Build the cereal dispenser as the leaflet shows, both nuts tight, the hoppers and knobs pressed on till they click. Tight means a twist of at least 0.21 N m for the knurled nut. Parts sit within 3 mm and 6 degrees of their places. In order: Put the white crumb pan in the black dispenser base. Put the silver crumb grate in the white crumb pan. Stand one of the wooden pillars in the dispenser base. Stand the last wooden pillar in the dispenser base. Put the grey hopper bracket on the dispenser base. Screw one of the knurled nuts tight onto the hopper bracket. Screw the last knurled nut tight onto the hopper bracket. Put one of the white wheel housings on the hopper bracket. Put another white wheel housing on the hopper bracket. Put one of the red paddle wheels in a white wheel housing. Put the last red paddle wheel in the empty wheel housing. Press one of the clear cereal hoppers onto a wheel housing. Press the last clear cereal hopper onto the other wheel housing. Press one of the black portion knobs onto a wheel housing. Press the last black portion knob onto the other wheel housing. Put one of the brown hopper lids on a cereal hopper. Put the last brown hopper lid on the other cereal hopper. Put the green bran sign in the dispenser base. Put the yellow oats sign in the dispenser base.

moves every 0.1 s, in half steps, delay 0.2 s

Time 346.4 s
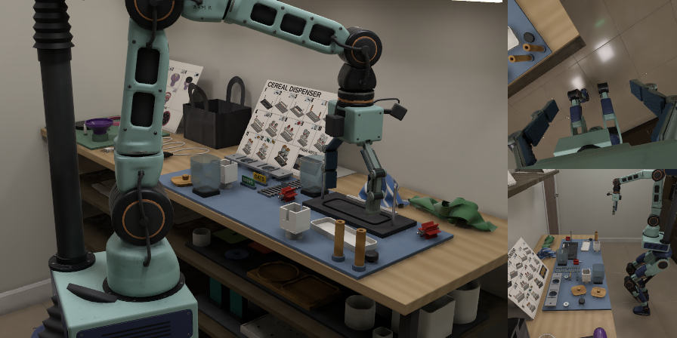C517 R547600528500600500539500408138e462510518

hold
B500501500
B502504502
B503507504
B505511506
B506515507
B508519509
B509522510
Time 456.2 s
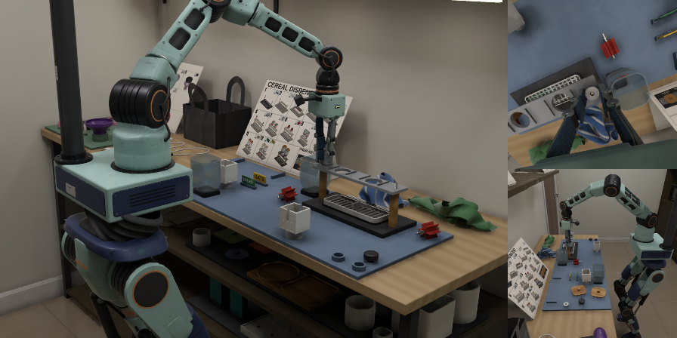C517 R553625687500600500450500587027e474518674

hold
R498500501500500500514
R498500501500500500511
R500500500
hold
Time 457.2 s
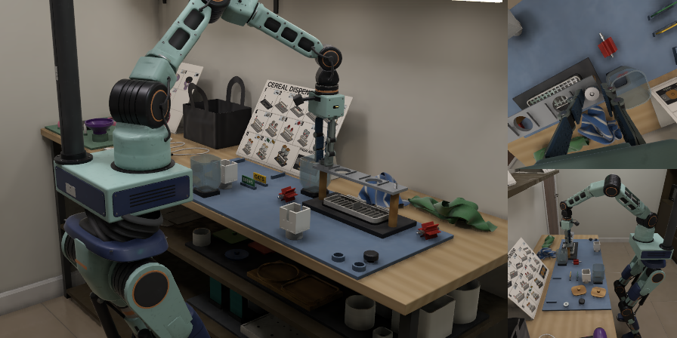C517 R553625687500600500453500588038e474518674

R500500500500432500500
R500500500500412500500
R500498500500400500500
R500498500500394500500
R498500501500396500500
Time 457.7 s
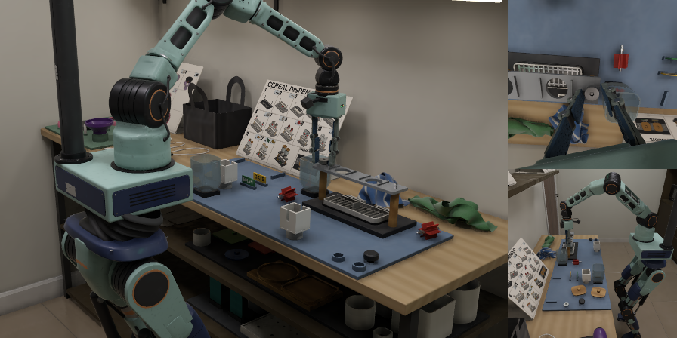C517 R552625687500600500410500543038e476515671

R497500499500396500500
R499500498500396500500
R499500498500394500500
R500500500500394500500
R500500500500394500500
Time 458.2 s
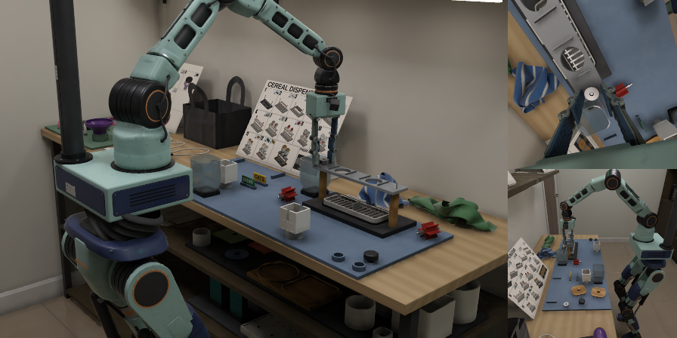C517 R552625686500600500414500448038e480511663

R500500500500394500500
R500500500500394500500
R499500498501394502500
R499500498501394502500
R500498500500396500500
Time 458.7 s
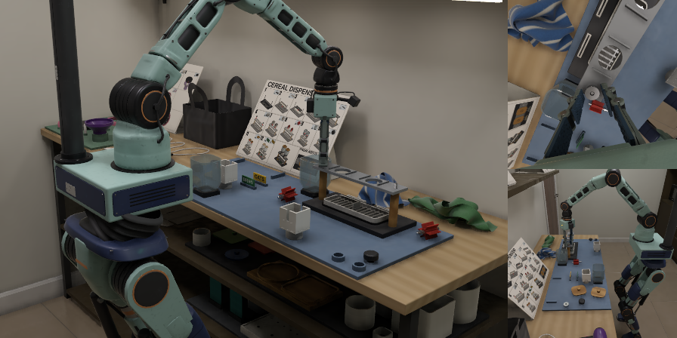C517 R552625686501600500498500400038e484508656

R500498500500392500500
R500500500500394500500
R502502499500394500500
R502500499500396500500
R502500499500396500500
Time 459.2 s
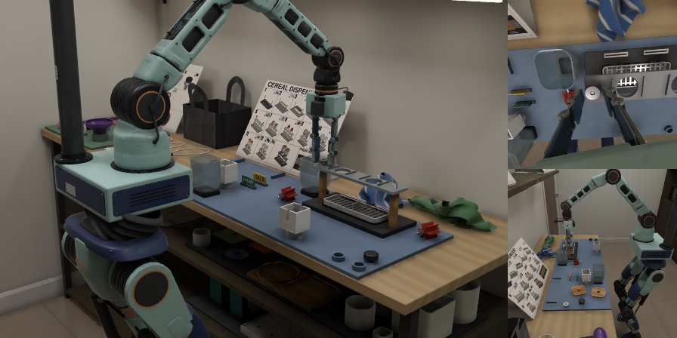C517 R552625686500600500583500444038e489507648

R502500499500394500500
R500502500500392500500
R500500500500394500500e513504479
R500500500500394500500
R501498502500394500500
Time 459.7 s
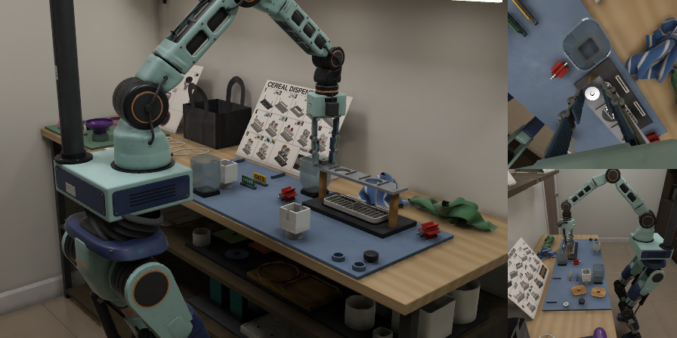C517 R553625686500600500592500538038e494508641

R501500502500396500500
R501500502500394500500
R501500502500396500500
R501500502500396500500
R500502500500408500500
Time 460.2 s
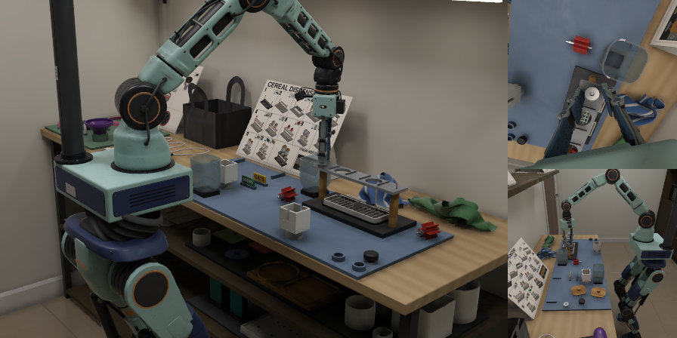C517 R553625687500600500518500598038e498509635

R500502500500422500500
R500500500501438502500
R500500500501458502500
R500500500500478500500
hold
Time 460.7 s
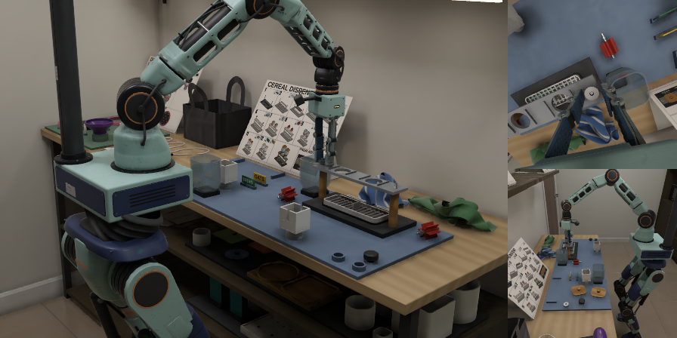C517 R553625687500600500447500585038e502512629

hold
hold
R500500500500500500485
hold
hold
hold
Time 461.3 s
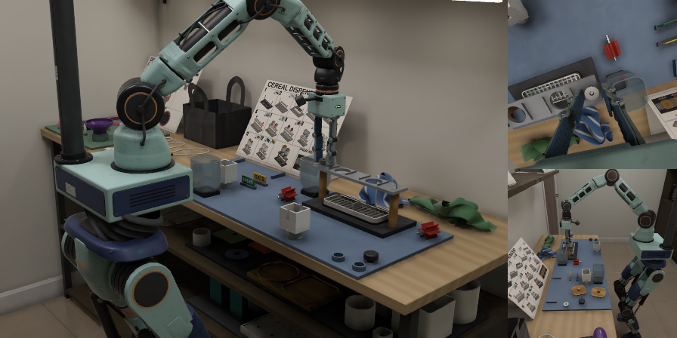C517 R553625687500600500442500581036e503512629

hold
hold
R500500500500516500500
R500500500500534500500
R499500498500552500500
R499500498500566500500
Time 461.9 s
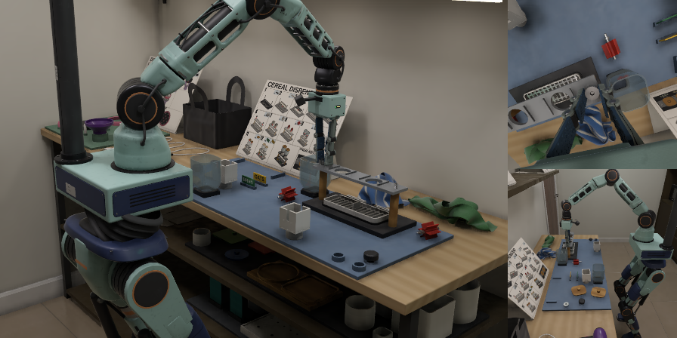C517 R553625687500600500449500586027e503512629

R497500499500584500500
R500500500500598500500
R499500498500602500500
R499500498500606500500
R499500498498604501500
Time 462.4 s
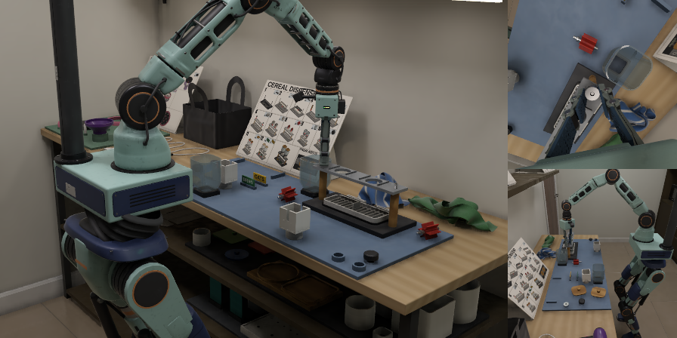C517 R553625686500600501520500598027e499510633

R499500498498604501500
R499500498498602501500
R499500498498604501500
R497500499498602501500
R497500499500604500500
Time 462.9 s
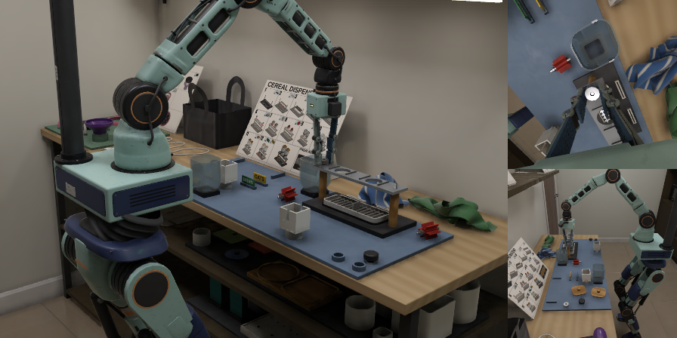C517 R553625686500600501592500538027e495508640

R497500499500602500500
R498500501498604501500
R498500501498604501500
R498500501500604500500
R498500501500604500500
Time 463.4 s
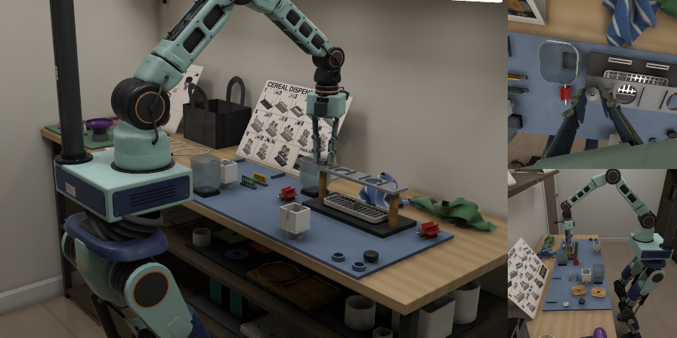C517 R553625686500600500584500445027e490508647

R498500501500604500500
R498500501500604500500e480506534
R498500501500604500500
R499500503498604501500
R499500503498602501500
